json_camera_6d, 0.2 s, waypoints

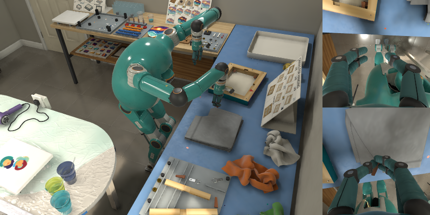R 331 -23 1613, 5 77 64, -52 57 -63, 0, tips 0 -5 145, 12 3 145, -12 11 147. L 225 -301 1770, 7 74 67, -43 63 -64, 40, tips 0 29 146, 12 -28 147, -12 -28 147. Base. Camera 2027, -7 -74 -67
{"right": {"position": [0.331, -0.023, 1.613], "rotation": [0.850, 0.302, -0.432, -0.525, 0.568, -0.634], "gripper": 0.000, "thumb": [0.000, -0.005, 0.145], "index": [0.012, 0.003, 0.145], "middle": [-0.012, 0.011, 0.147]}, "left": {"position": [0.225, -0.301, 1.770], "rotation": [0.898, 0.244, -0.366, -0.433, 0.630, -0.644], "gripper": 0.040, "thumb": [0.000, 0.029, 0.146], "index": [0.012, -0.028, 0.147], "middle": [-0.012, -0.028, 0.147]}, "base": [0.000, 0.000, 0.000]}

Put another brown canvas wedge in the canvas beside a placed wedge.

{"right": {"position": [0.331, -0.023, 1.614], "rotation": [0.850, 0.302, -0.432, -0.524, 0.568, -0.634], "gripper": 0.000, "thumb": [0.000, 0.002, 0.141], "index": [0.012, -0.001, 0.143], "middle": [-0.012, 0.004, 0.144]}, "left": {"position": [0.226, -0.301, 1.771], "rotation": [0.898, 0.244, -0.366, -0.433, 0.629, -0.645], "gripper": 0.040, "thumb": [0.000, 0.029, 0.146], "index": [0.012, -0.028, 0.147], "middle": [-0.012, -0.028, 0.147]}, "base": [0.004, 0.009, 0.029]}
